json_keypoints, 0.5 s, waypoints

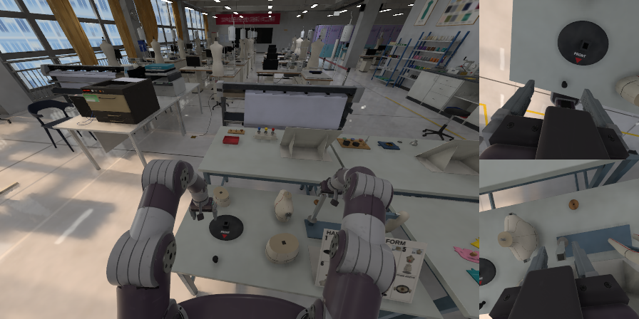R 603 -436 296, 37 -5 -93, -12 -99 0, 50. L 477 185 257, 0 0 -100, 0 -100 0, 94. Base. Camera 30 1 969, 79 2 -62, 3 -100 0
{"right": {"points": [558.4, -430.3, 407.5, 607.3, -401.1, 296.3, 598.9, -470.7, 296.4]}, "left": {"points": [477.0, 185.2, 377.0, 476.8, 128.4, 257.0, 476.8, 242.4, 257.1]}, "base": [0.0, 0.0, 0.000]}

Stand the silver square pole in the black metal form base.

{"right": {"points": [560.4, -431.1, 354.0, 608.7, -405.8, 242.6, 600.8, -468.4, 242.8]}, "left": {"points": [476.9, 185.2, 377.0, 476.7, 128.4, 257.0, 476.7, 242.4, 257.1]}, "base": [0.0, -0.1, 0.000]}
